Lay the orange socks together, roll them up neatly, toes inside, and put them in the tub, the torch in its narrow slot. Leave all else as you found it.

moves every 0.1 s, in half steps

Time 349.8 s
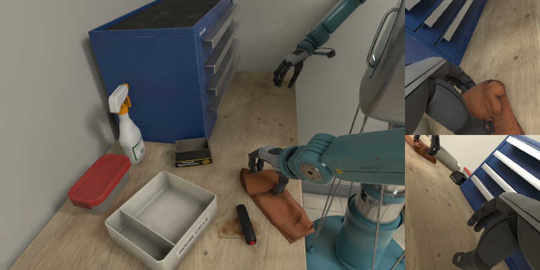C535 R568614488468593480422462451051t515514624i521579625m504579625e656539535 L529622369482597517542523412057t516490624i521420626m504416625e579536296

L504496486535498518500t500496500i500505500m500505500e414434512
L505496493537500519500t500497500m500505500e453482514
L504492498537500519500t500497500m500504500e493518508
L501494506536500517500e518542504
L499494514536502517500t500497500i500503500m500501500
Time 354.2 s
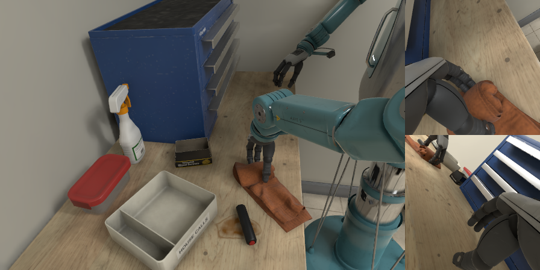C535 R568614488468593480421462451051t515514624i521579625m504579625e656539535 L527622380495597477516478404065t515492625i521414625m504411625e561545308

Li500503500m500504501
Li500503500m500504501
Lm500504500
hold
Lm500502500
hold
Lt500499500i500502500m500502500
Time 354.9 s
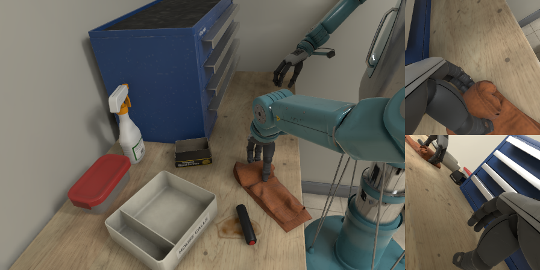C535 R568614488468593480421462451051t515514624i521579625m504579625e656539535 L527622380495597477516478404057t515489625i521417625m504416625e561545308

L500504500499500498500t500494500i500504500m500503500
L500506500t500490499i500507499m500504499
L501506502496498497500t500490499i500507500m500505500
L501502502493498499500t500491498i500507499m500506499
L500502500490500498500t501493499i500507500m500506500
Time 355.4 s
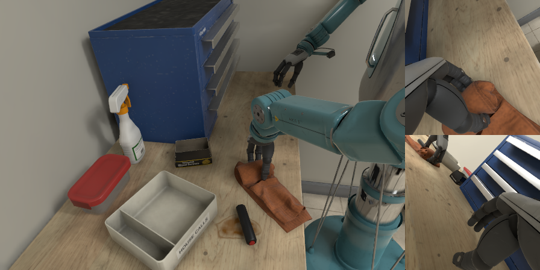C535 R568614488468593480421462451051t515514624i521579625m504579625e656539535 L527623380496597474517475405040t515479624i521425625m504422625e560546309

L500502500488500499500t501494499i500506499m500506500
L501502502487500498500t500495500i500505500m500505500
L501502502489500497500t500495500i500505500m500504500
Lt500495500i500505500m500504500
Lt500495499i500505499m500504500
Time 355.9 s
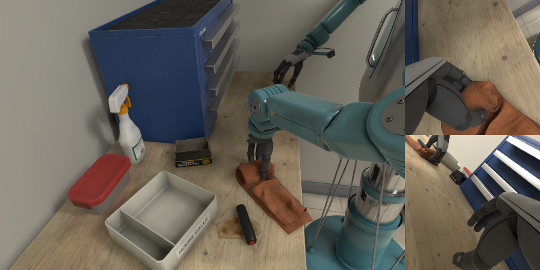C535 R568614488468593480421462451051t515514624i521579625m504579625e656539535 L527623380498594466516467407025t516471623i521433625m504430624e559550312

Lt500495499i500505499m500504500
Lm500503500
Lt500498500i500502500
Lt500500501
Lt500501500i500500501
Lt500501500
hold
Lt500501501
L500498500503500501500
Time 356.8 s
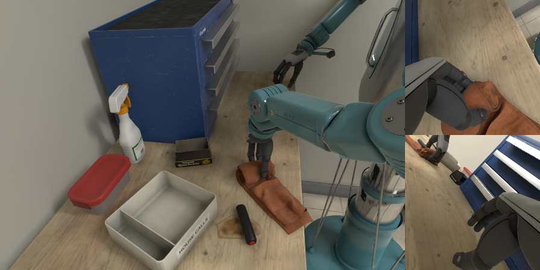C535 R568614488468593480421462451051t515514624i521579625m504579625e656539535 L527623380498594466516467407022t515472624i521436625m504434625e559550312

L499496498511500503500i500499500m500500501
L499494498516498505500t500501500i500498500m500499501
L499492498521498505500t500501500i500497500
L500492500523496506500m500499500
L499492498526496506500t500501500
